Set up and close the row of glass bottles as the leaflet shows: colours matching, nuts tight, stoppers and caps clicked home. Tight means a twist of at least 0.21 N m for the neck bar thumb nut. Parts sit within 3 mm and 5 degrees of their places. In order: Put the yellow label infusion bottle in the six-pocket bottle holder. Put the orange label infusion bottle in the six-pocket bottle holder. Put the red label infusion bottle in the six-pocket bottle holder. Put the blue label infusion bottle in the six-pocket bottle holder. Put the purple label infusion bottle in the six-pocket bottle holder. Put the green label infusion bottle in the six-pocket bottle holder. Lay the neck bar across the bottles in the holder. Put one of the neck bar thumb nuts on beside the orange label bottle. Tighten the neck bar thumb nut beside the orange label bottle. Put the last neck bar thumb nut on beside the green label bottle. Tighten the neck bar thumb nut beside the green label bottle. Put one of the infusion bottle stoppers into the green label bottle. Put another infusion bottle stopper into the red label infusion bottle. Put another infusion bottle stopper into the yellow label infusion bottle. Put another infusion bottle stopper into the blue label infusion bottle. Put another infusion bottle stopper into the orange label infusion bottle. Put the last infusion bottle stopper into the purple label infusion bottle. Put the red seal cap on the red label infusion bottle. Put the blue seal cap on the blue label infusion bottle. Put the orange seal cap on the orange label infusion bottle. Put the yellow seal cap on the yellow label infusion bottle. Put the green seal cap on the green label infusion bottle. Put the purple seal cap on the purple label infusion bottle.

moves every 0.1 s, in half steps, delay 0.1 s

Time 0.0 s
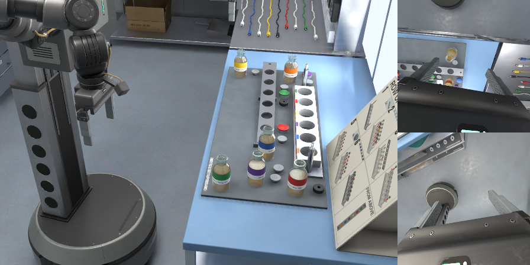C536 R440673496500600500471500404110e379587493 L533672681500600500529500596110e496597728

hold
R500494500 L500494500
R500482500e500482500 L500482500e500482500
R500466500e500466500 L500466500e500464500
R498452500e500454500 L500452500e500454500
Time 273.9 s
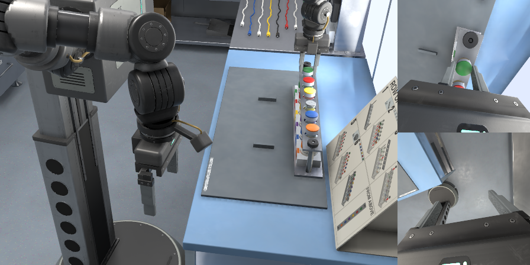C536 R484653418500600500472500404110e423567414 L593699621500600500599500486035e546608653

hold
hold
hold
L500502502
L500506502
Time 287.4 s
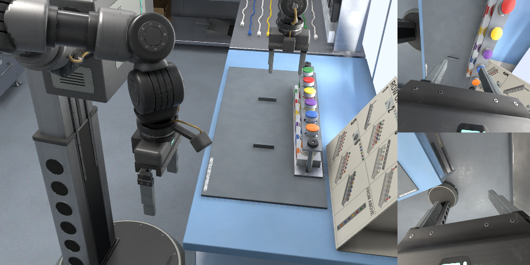C536 R484653418500600500472500404110e423567415 L563672568500600500599500486075e546583624

done
